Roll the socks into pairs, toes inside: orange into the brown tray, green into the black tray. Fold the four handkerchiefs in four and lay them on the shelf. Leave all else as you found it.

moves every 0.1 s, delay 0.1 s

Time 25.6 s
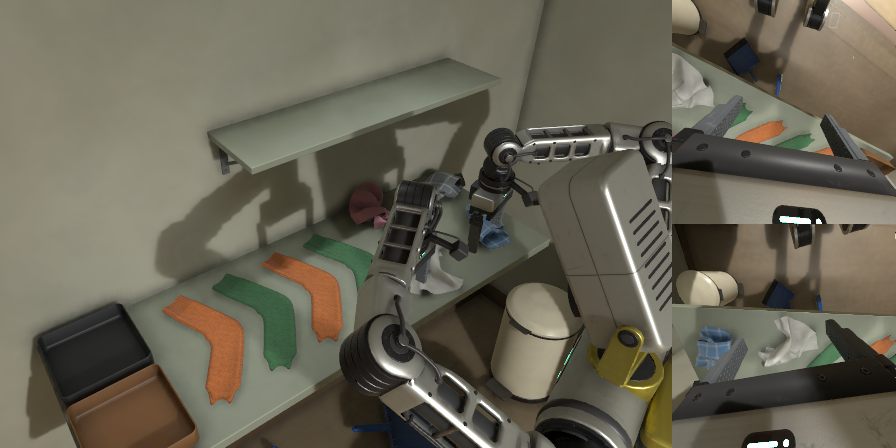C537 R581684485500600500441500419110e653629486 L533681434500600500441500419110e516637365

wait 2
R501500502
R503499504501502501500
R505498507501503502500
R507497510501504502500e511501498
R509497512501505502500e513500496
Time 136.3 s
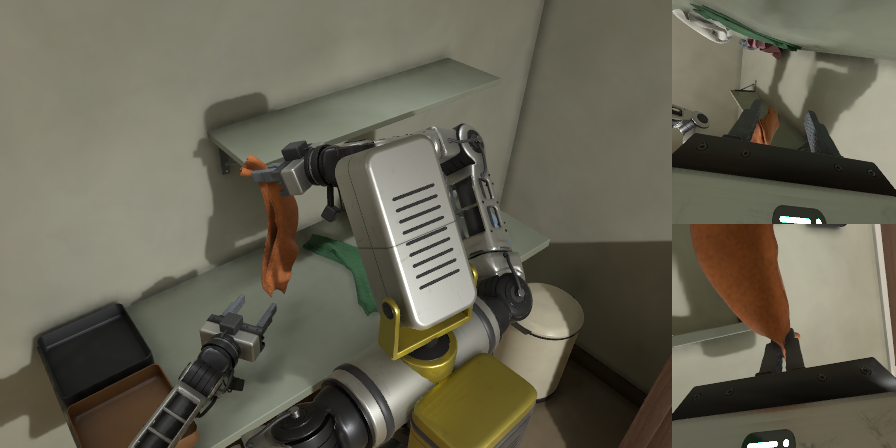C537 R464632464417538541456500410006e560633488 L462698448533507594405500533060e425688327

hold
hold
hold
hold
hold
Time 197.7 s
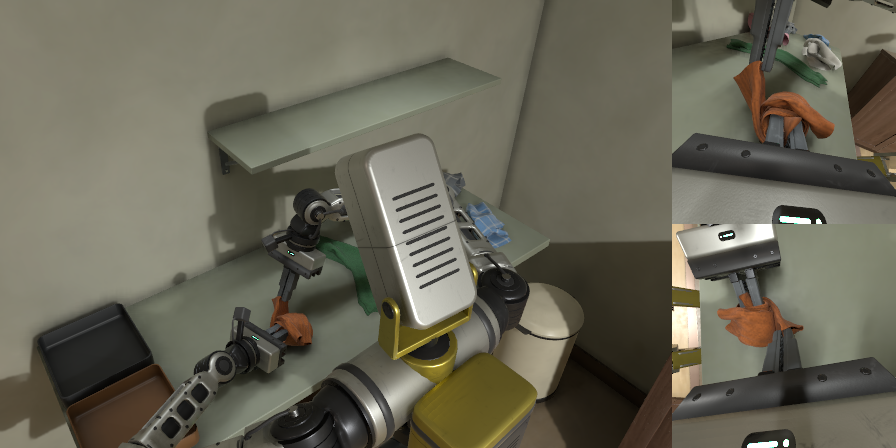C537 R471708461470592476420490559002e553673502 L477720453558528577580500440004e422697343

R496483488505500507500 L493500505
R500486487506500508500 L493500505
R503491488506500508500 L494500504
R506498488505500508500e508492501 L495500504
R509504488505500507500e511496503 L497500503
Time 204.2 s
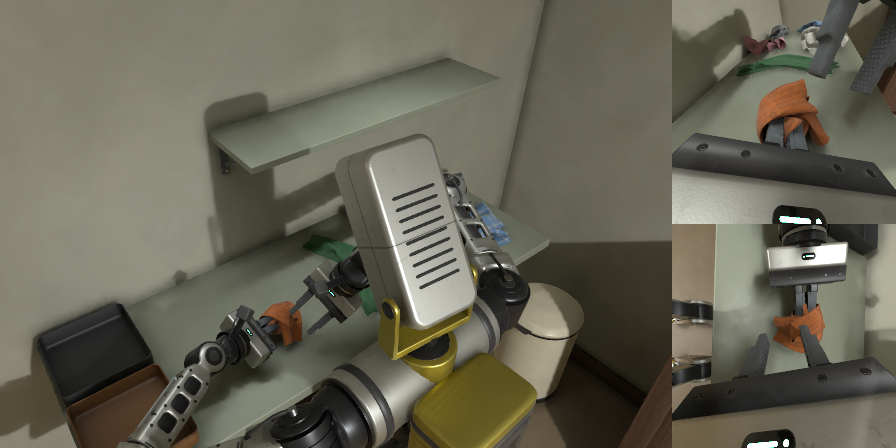C537 R482707444439579499432448552043e558668503 L472718456557527578567540437004e422700344

R484494502496504497500
R482495502496504497503
R482496502496503497500
R482497502496503497500
R484500500497503498500
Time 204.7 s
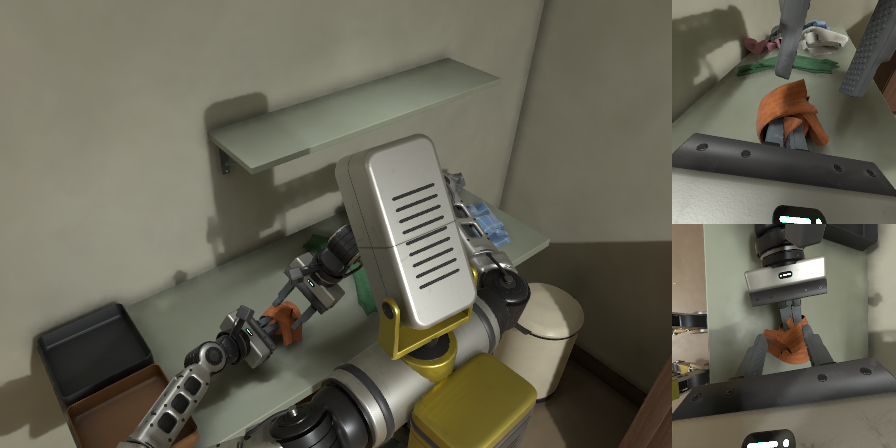C537 R472704445444583496433458561049e551667501 L472718456557527578567540437004e422700344

R487503498498502499500
R489509498
R489514497
R489515497
R490514498
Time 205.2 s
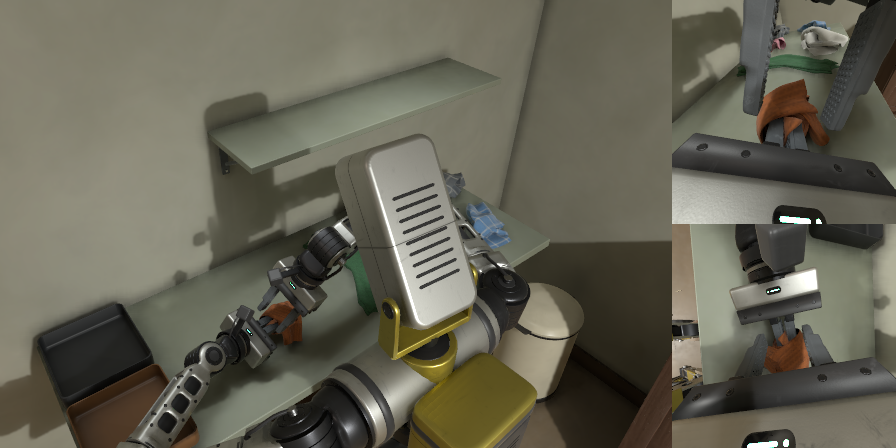C537 R465710444445584495433460562049e545670499 L472718456557527578567540437004e422700344

R491515499
R491514499
R493511499
R495508500
hold
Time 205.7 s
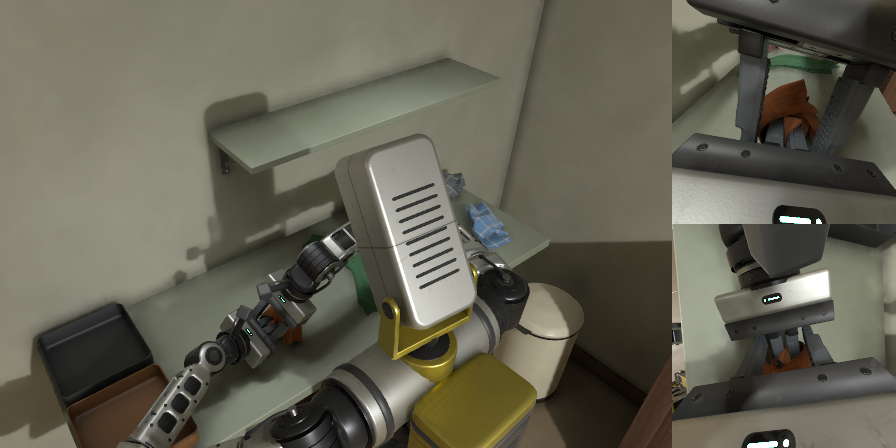C537 R461716443445583495433460562049e542674497 L472718456557527578567540437004e422700344

R499501500
R500500500
hold
L500500500500500501510
L500500500500500501505
hold
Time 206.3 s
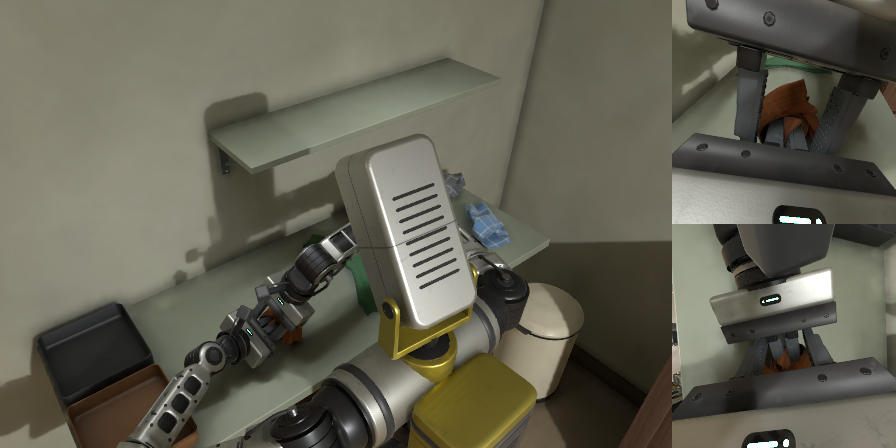C537 R461717443445583495433460562049e542674497 L472718456557528578566541437008e422700344

hold
hold
hold
R500500500500500500496
hold
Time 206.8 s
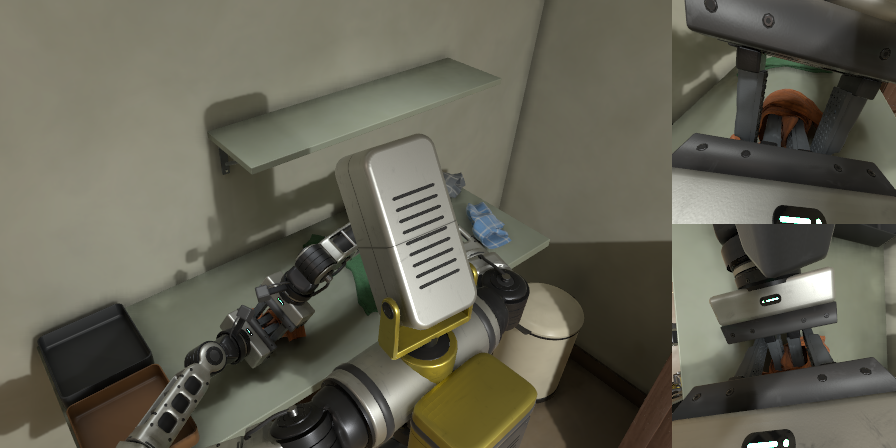C537 R461717443445583495433460562048e542674497 L472718456557528578566541437008e422700344

hold
hold
R500500500500500500497
L499500499
L499499498
